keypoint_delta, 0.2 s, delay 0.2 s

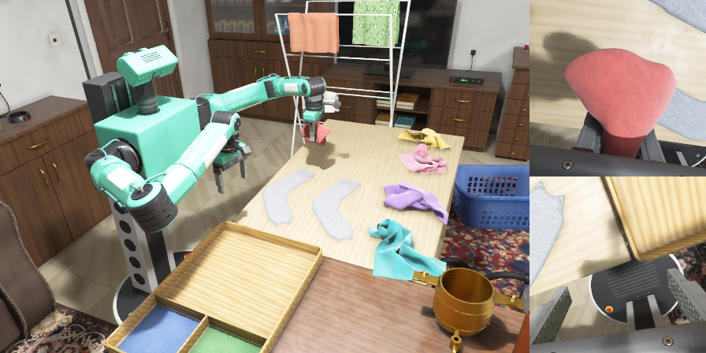R -151 696 1164, 0 100 1, -62 0 -78, 100. L 152 726 1532, 0 100 0, -47 0 -88, 25. Base. Camera 1668, -3 51 86, 100 7 0

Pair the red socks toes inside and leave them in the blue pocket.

R500500500 L500500500502500504498500496 B500483500
